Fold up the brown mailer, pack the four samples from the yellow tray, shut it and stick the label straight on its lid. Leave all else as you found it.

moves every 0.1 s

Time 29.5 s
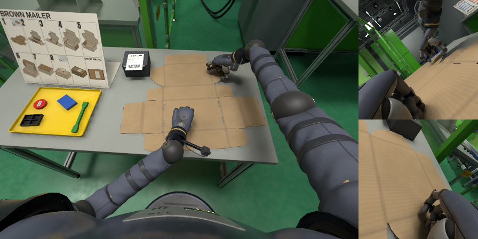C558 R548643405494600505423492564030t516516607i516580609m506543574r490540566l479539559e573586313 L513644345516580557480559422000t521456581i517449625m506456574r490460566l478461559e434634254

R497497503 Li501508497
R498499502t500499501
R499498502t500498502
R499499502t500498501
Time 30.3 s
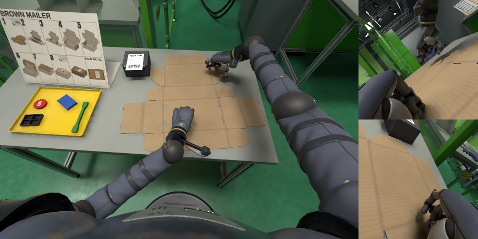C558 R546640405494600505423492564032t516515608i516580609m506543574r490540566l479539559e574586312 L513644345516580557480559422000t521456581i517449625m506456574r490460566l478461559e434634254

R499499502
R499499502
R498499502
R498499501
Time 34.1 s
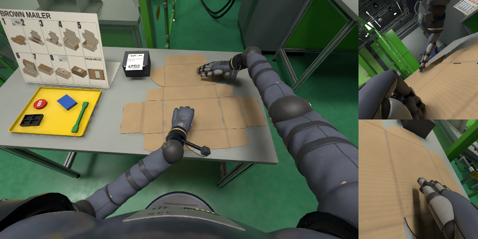C558 R547650401497600502420496559030t555604574i527643597m504654601r483645598l460623585e573589311 L513644345516580557480560422000t521456581i517449625m506456574r490460566l478461559e434634254

R500504502m500499502 L499514501
R500505502 L499511501
R500505502m500498503 L499509501
R500505501m499497503 L500507501
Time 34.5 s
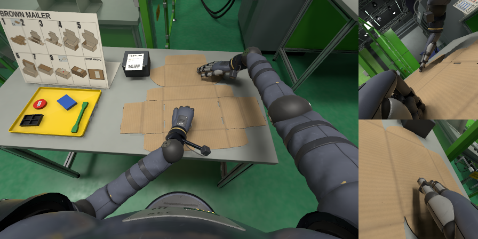C558 R547651401496600502420495559031t556604575i527643597m505655600r483645598l460623585e572588311 L513644345515581557479559422000t521456581i517450625m506456574r490460566l478461559e434634254

L500507500i501507497
R500505500 L499506500i501506497
R500505500m499496504
Rm498496505 L500505499i501505498
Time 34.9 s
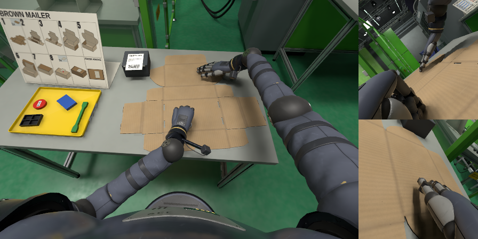C558 R547651401495600503420494559031t556603575i527643597m505655599r483645597l460623585e572589311 L513644345515581556479558421000t521456581i517451625m506456574r490460566l478461559e434634254

R501505499
R502505498498501498500 L501505498i500504498
R504505496m498494506 L502505496499501500500i500504498
R506505493498502498500m498494507 L503505495499502500500i500503498
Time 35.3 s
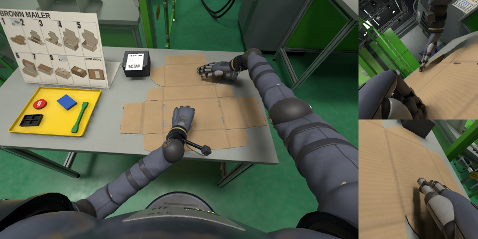C558 R548651400495600503420494559031t556603575i527644597m505656599r483645597l460623585e574590310 L514644344515581556479558421000t521456581i517451625m506456574r490460566l478461559e434634254

R509505490498503498500m498493508 L504505493499502501500
R512506489498503498500 L506505492499503501500
R514506488498503498500m499492509 L507505491499503500500i500502499
R515506486498503499500m500491510 L507505490499503500500
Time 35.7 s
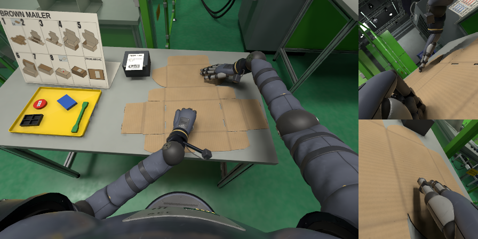C558 R552651396496600504422495563031t556603575i527644596m503656598r483645597l460623585e581597304 L515644341517582555476558422000t521456581i517451625m506456574r490460566l478461559e434634253

R515506484498503499500 L508505490499503501500i500501499
R515507484498503498500m500490511r500499501 L508505490499504501500
R515507484497504498500m501490511 L508505489499504500500i500500499
R515507484497504498500m501489511 L508505489499503500500
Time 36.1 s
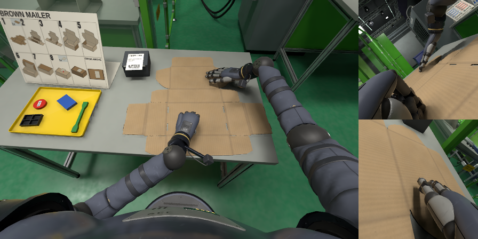C558 R557651390496600504425494566031t556603575i527644596m503656599r483645597l460623585e589602296 L519644337520582554472558423000t521456581i517451625m506456574r490460566l478461559e433634252

R515507485497503498500m501489512 L508505490499503500500
R515507485497503498500m501488512 L508505491500503501500i500500499
R513507486497503498500m501488512 L506505492500503501500
R512507487m501487513 L506504492499503500500i499499500
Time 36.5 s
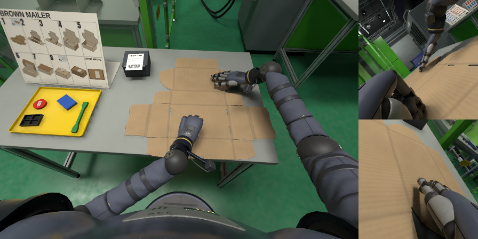C558 R562651385496600505428494569031t556603575i527644596m504655599r483645597l460623585e595605290 L521644334522581554469558425000t521456581i517451625m506456574r490460566l478461559e433634250

R510507489497502498500 L505504493
R509508491m500487513 L505505494499502500500
R507507493496501498500 L504504496
R505507495496501498500m500487514 L503504498499501501500
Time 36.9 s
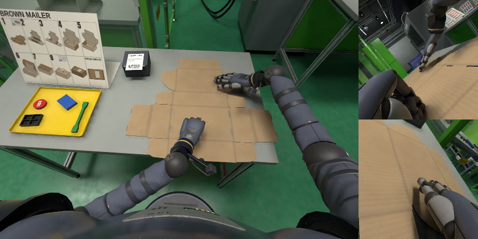C558 R565651381496600505430493571030t556603575i527643597m504655600r483645598l460623585e598607286 L523644331524581553467558426000t521456581i517450625m506456574r490460566l478461559e433634249

Rm500486514
hold
Rm500487513
Rm500486514
hold
R503508497 L501505499
R503508496 L502505498
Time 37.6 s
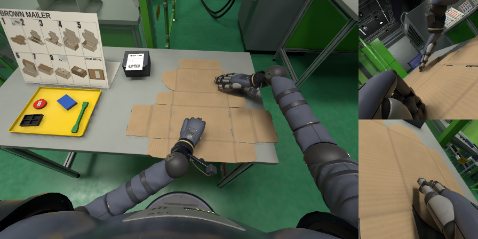C558 R565651381496600505430493571030t556603575i527643597m504655601r483644598l460623585e599607286 L523644330523582553467558426000t521456581i517449625m506456574r490460566l478461559e433634249

R504508495 L503505497499501500500
R505507493m501484515 L503505496
R505508492497501498500 L503505495
R506508492m501485514 L503505495
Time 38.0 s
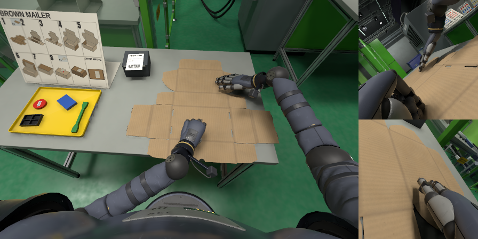C558 R566651379495600506431493572030t556603575i527643597m504654602r483644598l460623585e600607284 L524644329524581553467558426000t521456581i516448626m506456574r490460566l478461559e434634248

R506508491m501485514 L504505494
R506508492 L504505494499501501500
R505508492 L503505495i500502499
R504508492496501498500 L503505496i500502499
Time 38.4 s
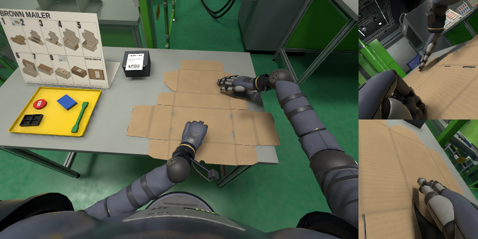C558 R568651377495600506431492572030t556603575i527643597m504653602r483644598l460623585e602608281 L525644327524582553466558426000t521456581i516448626m506456574r490460566l478461559e434634247

R504508494 L502505496499501500500
R504508495 L502505497i500502499
hold
Rm501486513 Li500503499
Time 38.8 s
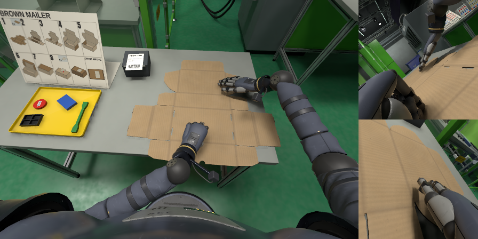C558 R569651375495600506432492573030t556603575i527643597m504653602r483644598l460623585e603608280 L525644326525581552466558426000t521456581i517448626m506456574r490460566l478461559e434634246

hold
hold
R503500497 L500497499
R507494495496499498500m502486513 L499489497500501500500i500503498
R520495494498496499500 L494481491504503498500
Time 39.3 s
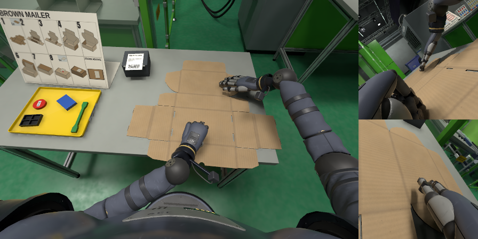C558 R570649374495600505431493572027t556603575i527643597m506647609r483644598l460623585e604607279 L525641324526581553465559427000t521456580i517454624m506456574r490460566l478461559e433634246

R532499494500493501500m501490508 L488477483508505496500
R539502495500492502500m499492507 L484480474509507495500i500498501
R540503496500493502500m498494504 L482487468509507495500i500498501e464488474
R541503497501494502500m498496503 L481493466508506495500
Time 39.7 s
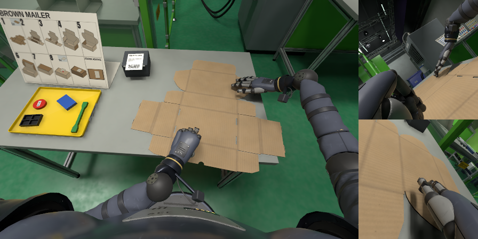C558 R586649372491599506423489563025t556603575i527643597m506643612r483644598l460623585e609604278 L518633313536572560463570439000t521456581i517452624m506456574r490460566l478461559e420630238

R541505497501494501500m498498501 L482496466507505496500
R540509497502493502500m498500500 L482498465507505496500
R537513499502493503500m498501499 L482499466506504497500e473477467
R528515500501494503500m498502498 L486500473504503498500
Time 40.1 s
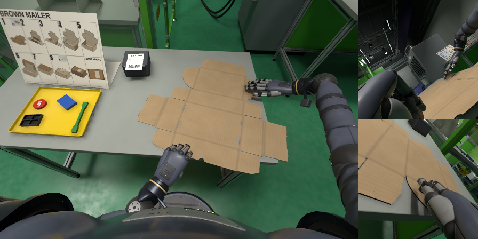C558 R602652372485598509418482555027t556603575i527643597m505649606r483644598l460623585e610600282 L510631298544564563463577448000t521456581i517452625m506456574r490460566l478461559e408622223

R518515501501496501500m497502498 L491500482503503498500
R509512500500498500500m497501499 L496500491
hold
hold
Rr500500501
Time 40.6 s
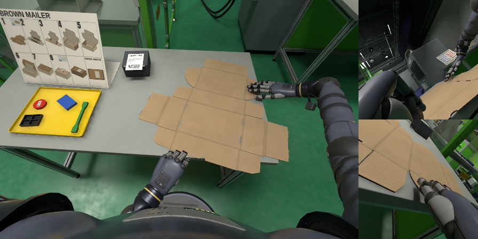C558 R605655372482598510417480551031t556603575i527644596m505655600r482645597l460623585e608598286 L509631294546562563463578450000t521456581i517452625m506456574r490460566l478461559e403618220

hold
Rm497496505r500499501
Ri500499501r500499500 L500501501
Rm497495506r500499501 L501501501
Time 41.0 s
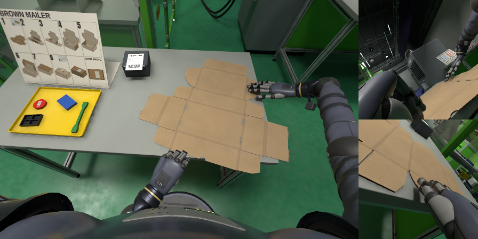C558 R605655372483598510417480551031t556603575i527644596m505655599r482646597l460623585e608598286 L509631294546562563463578450000t521456581i517452625m506456574r490460566l478461559e403618220

Rm497494507r500499501 L501501501
Ri500499502m497494508
Rm497493508r500498502
hold
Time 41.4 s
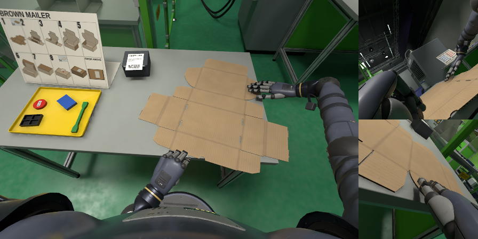C558 R605655372483598511417480551031t556603575i527644597m505655600r482645597l460623585e608598286 L509632294546562563463578450000t521456581i517452625m506456574r490460566l478461559e403618220

Ri500498502m497492508 Lt500500502i499497501
Ri499497503 Lt499502517i499483504m499499511r500501505l500501501
Rm497493507 Lt496519538i500465504m498490532r499498526l501503514
Ri500500499m497493507 Lt495542541i501456501m498461547r497472551l499490539
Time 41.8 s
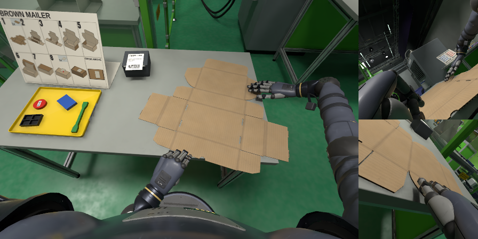C558 R605655372482598511417479551030t556603575i526643598m504654601r482644598l460623585e608598286 L509632294546562563463578450000t520458598i516436628m506456587r490462573l478463562e404618220

Ri500500499m497493507 Lt495553526i504460497m498441539r496444550l494457547
Rm497493508 Lt497538508i504476496m499447519r498442530l493437530
Ri500499501 Lt499521498i503486496m500471503r500461507l495445506
Ri500501500 Lm501489499r501483498l500475496
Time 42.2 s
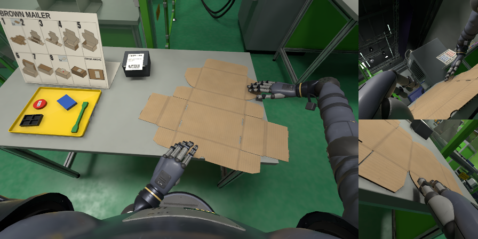C558 R605655372482598511417479551030t556603575i526643597m504654601r482644598l460623585e608598286 L509632294546562563463578450095t515508624i520400626m503397625r487404623l471407607e404618220

Lr500489498l501491496
Lm500498500r500493499l500495497
Rm498493507
Rr500500501
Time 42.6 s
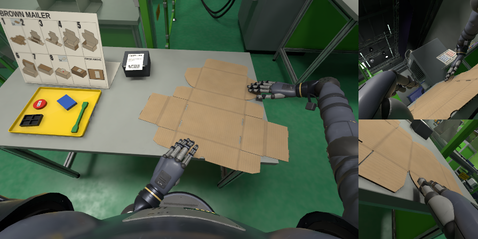C558 R605655372482598511417479551031t556603575i527644597m504654601r482644598l460623585e608598286 L509632294546562563463578450096t515512623i521399626m504393625r487393622l472399604e404618220

Rm498493508
Rm498492509
Rm498491509r500499500
hold
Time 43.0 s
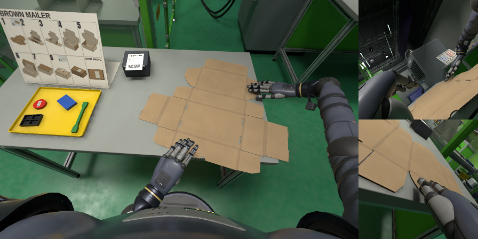C558 R605655372482598511417479551031t556603575i527644597m504654601r482645598l460623585e608598286 L509632294546562563463578450096t515512623i521399626m504393625r487393622l472399604e403618220

Rr500500499
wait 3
Rm498492508r500502497
hold
Rr500502496
Rr500502496
Rr500502496
Rm498492509r500502495
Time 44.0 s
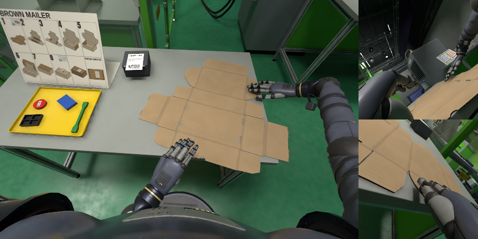C558 R605655372482598511417479551030t556603575i527644597m504654601r483644599l460623585e608598286 L509632294546562563463578450096t515512623i521399626m504393625r487393622l472398604e404618220

Rr499503494
Rr499504493
R501504500r500500501
Rm498492509r500499503
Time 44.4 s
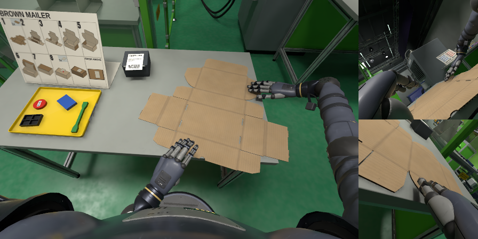C558 R605655372482598511417479551031t556603575i527644597m504654601r482648594l460623585e608598286 L509632294546562563463578450096t515512623i521398626m504393625r487393622l472398603e403618220

Rr501497505
Rm498492508
Rm498491509
hold
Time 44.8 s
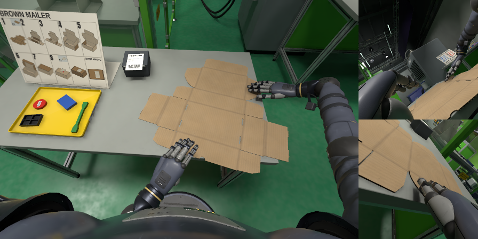C558 R605655372482598511417479551030t556603575i527644597m504654601r483645597l460623585e608598286 L509632294546562563463578450096t515512623i521398625m504393625r487393622l472398603e404618220

Rm498491509 Ll500498499
Rm498490509
R503504499
R506504498
R508504496m498489510
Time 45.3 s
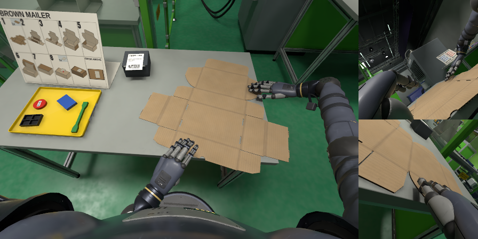C558 R606655371482598511417479551030t556603575i527644597m504653601r483645597l460623585e608597286 L509632294546562563463578450096t515512623i521398625m504393625r487393622l472396602e404618220

R509505494
R510505493m499489511
R511505492
R512504492m501489511
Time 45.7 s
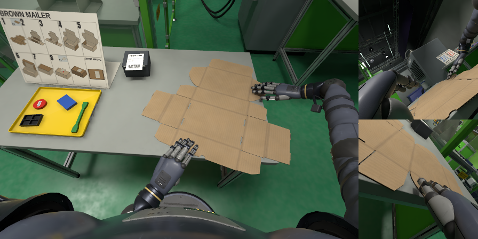C558 R610655369482598511417479552030t556603575i527644597m502653602r483645597l460623585e610597285 L509632294546562563463578450096t515512623i521398625m504393625r487393622l472396602e404618220

R512504492m501490511
R511505493m502490510
R508506494m502491509
R506505495
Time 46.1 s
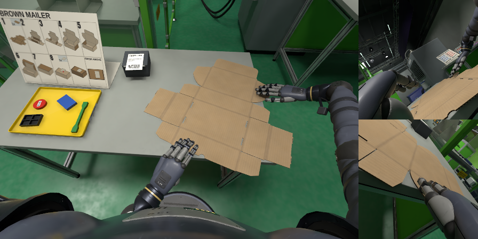C558 R614654367482598511417479552030t556603575i527644597m503653602r483645597l460623585e612597283 L509632294546562563463578450096t515512623i521398625m504393625r487393622l472396602e403618220

R504504496
R502500497
R501496498
R501493499
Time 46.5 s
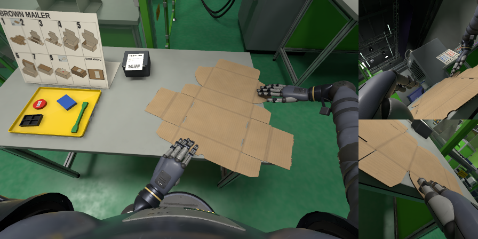C558 R615653365483598510417480552029t556603575i527644597m504650605r483645597l460623585e613597282 L509632294546562563463578450096t515512623i521398625m504393625r487393622l472396602e403618220

R501492500m501494506
R500495500m501495505
Rm501496504
Rm501499501
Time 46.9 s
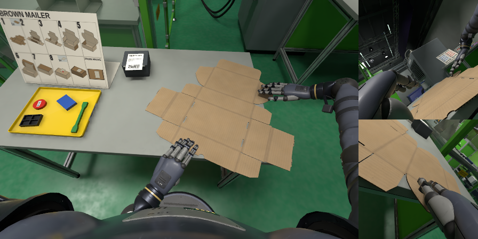C558 R615651365484598509417481552026t556603575i527644597m505645611r483645597l460623585e613597281 L509632294546562563463578450096t515512623i521398625m504393625r487393622l472396602e403618220

Rm500501500
Rm500502498
Rm500503497
Rm500503496
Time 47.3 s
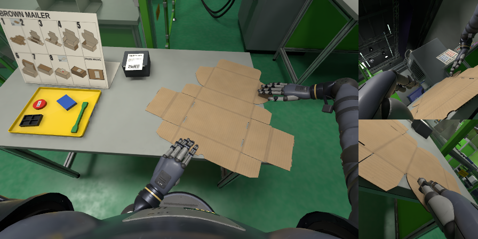C558 R615651365484598509417482552027t556603575i527644597m505647609r483645597l460623585e613597281 L509632294546562563463578450096t515512623i521398625m504393625r487393622l472396602e403618220

R500498499m500506494
Rm499505494
R500499499
hold
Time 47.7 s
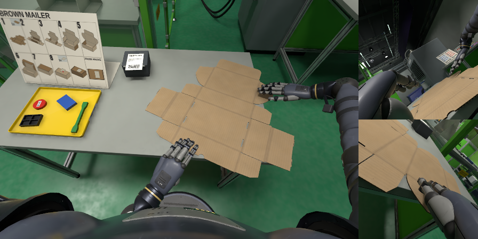C558 R615651365484598509417482552030t556603575i527644597m504652603r483645597l460623585e614597280 L509632294546562563463578450096t515512623i521398625m504393625r487393622l472396602e403618220

Rm500501499
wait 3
Lt513493502i501494498m500498500
Lt543467499i503478490m500487498r499494498l499498499
Lt559437483i504468481m500477494r498483493l497496498
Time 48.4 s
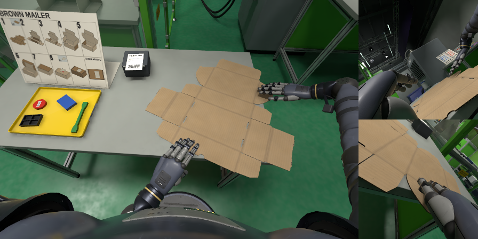C558 R615651365484598509417482552030t556603575i527644597m504653602r483645597l460623585e614597280 L509632294546562563463578450096t543496625i522386621m504386624r487390621l471395602e403618220

Lt545414463i505465474m501465485r496469482l493489492
Lt502412452i504478481m501470483l490483485
Lm501478484l492487487
Lt482473484m500490491r499493494
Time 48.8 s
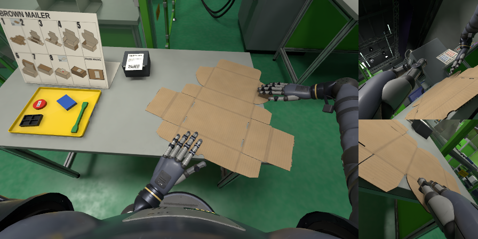C558 R615651365484598509417482552030t556603575i527644597m504653602r483645597l460623585e614597280 L509632294546562563463578450031t563401577i526361602m505351606r483362604l462380589e403618220

Lt491495499i497506506m500502502r499498498
Lt496511508i491532521m499535519r500519512l499506505
Lt490525512i490565526m499585511r503567516l504537518
Lt480538509i494575517m501596475r506595484l513572503
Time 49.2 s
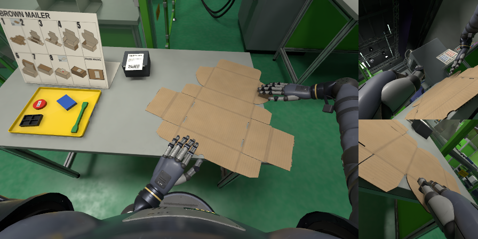C558 R615651365484598509417482552030t556603575i527644597m504653602r483645597l460623585e614597280 L509632294546562563463578450000t553414587i517404627m503408624r485402620l463400601e403618220

Lt468545497i498558504m503570451r506577451l516574472
Lt474534495r504537453l509547459
Lt484520494i501511498l505513467
Lt493508497i500503499m500501495r501501493
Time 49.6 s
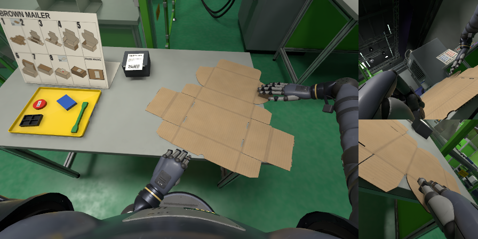C558 R615651365484598509417482552030t556603575i527644597m504653602r483645597l460623585e614597280 L509632294546562563463578450000t524453582i517447626m506456575r490460571l477462563e403618220

R500500499 Lt497502498i500503499r500500495l501499495
R503500494500501500500 L503500505499500500500t498501499i500504499
R508499489501502501500 L508499511499500501500t499501499
R513499482502504502500 L513499517498500502500t499501499i500501500
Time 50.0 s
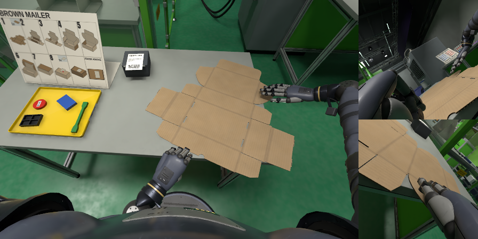C558 R617650361483598510418480554030t556603575i527644597m504653602r483645597l460623585e615598277 L511632298545563563462577449000t522455581i517451625m506456574r490460566l478461560e406620220

R517501476502506503500 L517500521497501502500i500501500
R519503474503507503500 L519500523497501502500
R519504474503508503500 L519500524497501502500
R517507476504509505500 L519500524497501502500
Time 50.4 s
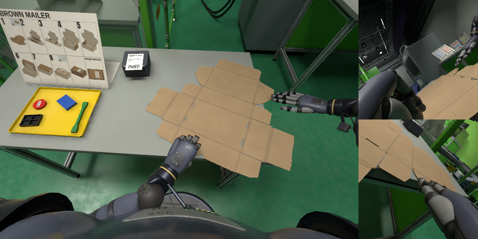C558 R625652350480597517426474562030t556603575i527644597m504653602r483645597l460623585e620601262 L519632308544567559459574446000t521456580i517452625m506456574r490460566l478461560e414627232

R516510480505511506500e505506470 L519500524496501502500
R511517488506509506500 L519501525496500503500
R505524496506504507500 L519501525497501503500e517506538
R499529503507501506500 L518502526497501502500
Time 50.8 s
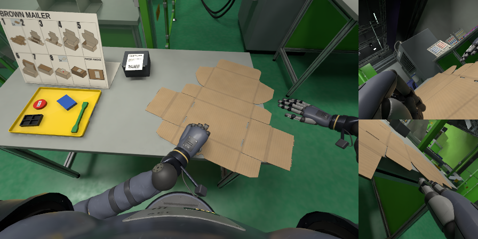C558 R629660347473592528436461566030t556603575i527644597m504653602r483645597l460623585e619605256 L528633319542572555456569443000t521456580i517452625m506456574r490460566l478461560e422631248

R496529509508501504500 L517503526496501502500
R489522514507500502500 L517506524496500503500
R483513520506500500500 L517510523496500503500
R480505522504500498500 L516514521495500503500
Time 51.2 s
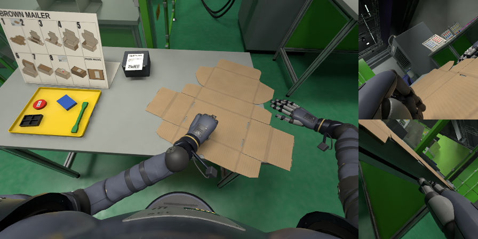C558 R623668354471588538437453562030t556603575i527644597m504653602r483645597l460623585e613608265 L535637329539577550453564439000t521456580i517452625m506456574r490460566l478461560e430632260

R478501521503500498500 L514517519495500503500e514498523
R481499518 L511515515497500503500
R486499513502500500500 L507511511498500502500
R493499507 L504506505
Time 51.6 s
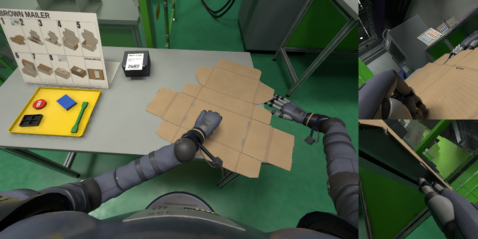C558 R616668361472587540437452560030t556603575i527644597m504653602r483645597l460623585e609610267 L540643335536581546450559436000t521456580i517452625m506456574r490460566l478461560e435631268

hold
L500500500
hold
hold
L500502500
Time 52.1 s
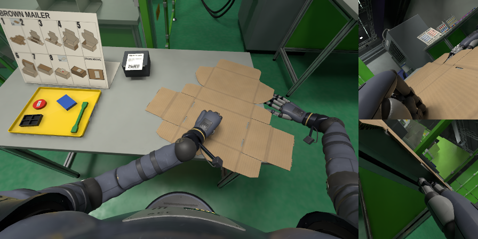C558 R616668361472587540437452560030t556603575i527644597m504653602r483645597l460623585e609611268 L540643335536581546451559436000t521456580i517452625m506456574r490460566l478461560e436631268

L500505500
L499507500
L499508500
L499509500499500501500i500501500
